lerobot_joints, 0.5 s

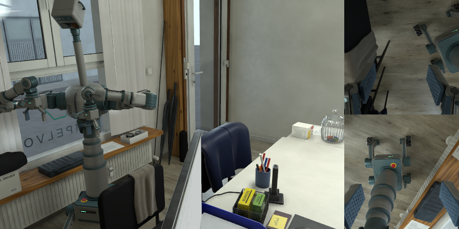R joints 99 36 -60 121 -69 115 -89, 361 -130 1066, 0 0 -100, 0 -100 0, 96. L joints 111 57 -84 120 104 -102 33, 414 243 1020, 3 2 -100, -52 -85 -3, 69. Torso joints 282. Base. Camera 1779 993 1539, -94 -22 -27, -22 98 -4
{"right_j1.pos": 99.3, "right_j2.pos": 36.0, "right_j3.pos": -60.1, "right_j4.pos": 121.4, "right_j5.pos": -69.3, "right_j6.pos": 115.2, "right_j7.pos": -89.2, "right_grip.pos": 100, "left_j1.pos": 110.7, "left_j2.pos": 57.2, "left_j3.pos": -83.9, "left_j4.pos": 119.6, "left_j5.pos": 104.5, "left_j6.pos": -102.2, "left_j7.pos": 32.7, "left_grip.pos": 72, "t1.pos": 281.5, "forward.pos": 0.0, "left.pos": 0.0, "turn_left.pos": 0.0}

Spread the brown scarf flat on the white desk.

{"right_j1.pos": 99.3, "right_j2.pos": 36.0, "right_j3.pos": -60.2, "right_j4.pos": 121.4, "right_j5.pos": -69.3, "right_j6.pos": 115.2, "right_j7.pos": -89.2, "right_grip.pos": 100, "left_j1.pos": 101.8, "left_j2.pos": 67.2, "left_j3.pos": -85.9, "left_j4.pos": 124.1, "left_j5.pos": 94.4, "left_j6.pos": -96.5, "left_j7.pos": 4.6, "left_grip.pos": 60, "t1.pos": 281.5, "forward.pos": 0.0, "left.pos": 0.2, "turn_left.pos": 0.0}
